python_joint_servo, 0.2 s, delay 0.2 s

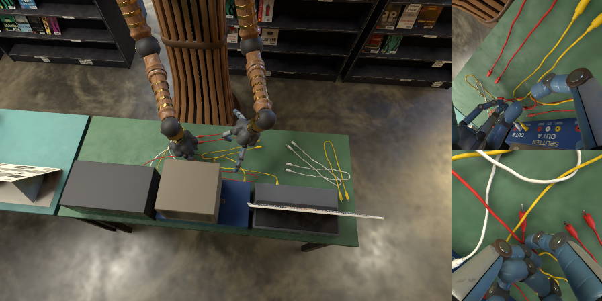R joints -43 18 19 74 2 -90 -85, 588 79 838, -4 13 -99, -32 94 13, 0, tips 0 17 152, 9 0 177, 0 -24 111, -10 0 176. L joints 73 11 -61 95 36 -109 -86, 532 292 911, -8 -43 -90, -15 90 -42, 26, tips 0 22 163, 146 0 158, 0 -23 163, -145 0 158. Torso joints 589. Base. Camera 1104 346 2061, -41 -7 -91, -11 99 -3
right.servo_j([-0.743, 0.318, 0.339, 1.287, 0.031, -1.569, -1.476])
right.gripper.move(0.000)
right.move_thumb(0.000, 0.017, 0.152)
right.move_index(0.009, 0.000, 0.177)
right.move_middle(0.000, -0.024, 0.111)
right.move_ring(-0.010, 0.000, 0.176)
left.servo_j([1.268, 0.194, -1.065, 1.664, 0.620, -1.896, -1.507])
left.gripper.move(0.026)
left.move_thumb(0.000, 0.022, 0.163)
left.move_index(0.146, 0.000, 0.158)
left.move_middle(0.000, -0.023, 0.163)
left.move_ring(-0.145, 0.000, 0.158)
torso.move(0.589)
base.move(0.000, 0.000, 0.000)

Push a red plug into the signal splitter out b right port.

right.servo_j([-0.742, 0.211, 0.341, 1.457, 0.066, -1.642, -1.484])
right.move_thumb(0.000, 0.020, 0.150)
right.move_index(-0.001, 0.000, 0.170)
right.move_middle(0.000, -0.026, 0.113)
right.move_ring(0.001, 0.000, 0.170)
left.move_index(0.146, 0.000, 0.157)
left.move_ring(-0.146, 0.000, 0.158)
